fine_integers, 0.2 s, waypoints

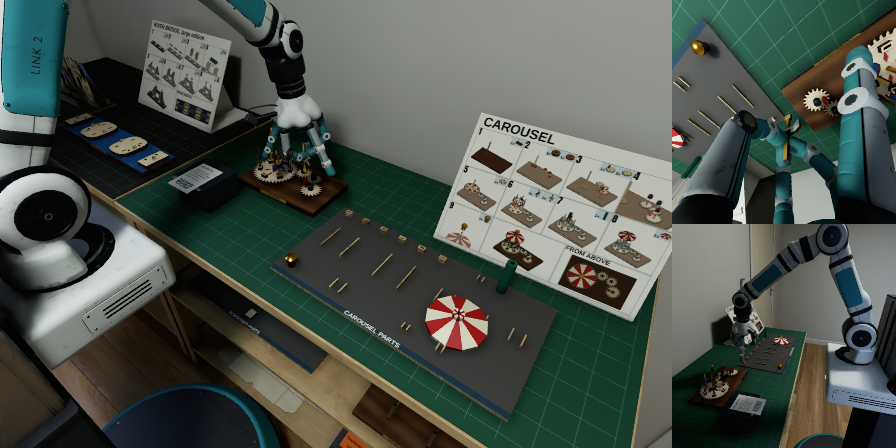R 568 -42 169, 7 -15 -99, 100 1 7, 3, tips 0 -8 133, 100 -33 140, 6 8 134, -6 8 133, -95 -31 143. Base. Camera -31 -570 644, 61 45 -65, 60 -80 1
56772,-4168,16931,21058,21099,-803,261,0,-819,13256,9978,-3275,14004,623,769,13361,-602,777,13318,-9483,-3099,14323,0,0,0

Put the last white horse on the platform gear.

55771,1456,16945,21041,21245,-685,0,0,47,12576,9963,-3263,14043,60,131,12713,-2,-23,12518,-9932,-3240,13938,2,-5,1
